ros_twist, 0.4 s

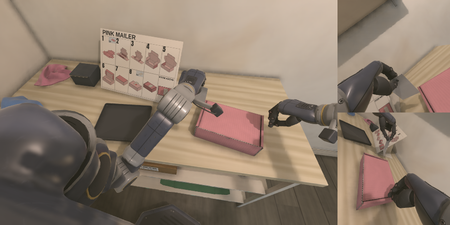R 555 -116 142, 6 13 -99, 43 89 14, 0, tips 13 50 121, 23 46 124, 4 51 125, -12 51 122, -27 73 109. L 525 172 197, 54 8 -84, -83 -12 -55, 0, tips 16 -47 122, 25 -55 124, 7 -57 124, -10 -43 56, -22 -42 51. Base. Head 31 52. Camera 98 39 599, 53 32 -78, 52 -85 0

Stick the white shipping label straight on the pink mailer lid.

right_twist: {linear: {x: 0.000, y: -0.001, z: 0.000}, angular: {x: 0.00, y: 0.00, z: 0.00}}
right_gripper: {position: 0.000}
right_thumb: {thumb_x: 0.000, thumb_y: 0.000, thumb_z: 0.000}
right_index: {index_x: 0.000, index_y: 0.000, index_z: 0.000}
right_middle: {middle_x: 0.000, middle_y: 0.000, middle_z: 0.000}
right_ring: {ring_x: 0.000, ring_y: 0.000, ring_z: 0.000}
right_little: {little_x: 0.000, little_y: -0.003, little_z: 0.000}
left_twist: {linear: {x: 0.056, y: -0.222, z: -0.001}, angular: {x: 0.05, y: -0.27, z: 0.02}}
left_gripper: {position: 0.000}
left_thumb: {thumb_x: 0.003, thumb_y: 0.003, thumb_z: 0.001}
left_index: {index_x: 0.000, index_y: 0.000, index_z: 0.000}
left_middle: {middle_x: 0.000, middle_y: 0.000, middle_z: 0.000}
left_ring: {ring_x: 0.000, ring_y: 0.000, ring_z: 0.000}
left_little: {little_x: 0.000, little_y: 0.000, little_z: 0.000}
cmd_vel: {linear: {x: 0.000, y: 0.000}, angular: {z: 0.000}}
head: {pan: 0.00, tilt: 0.00}
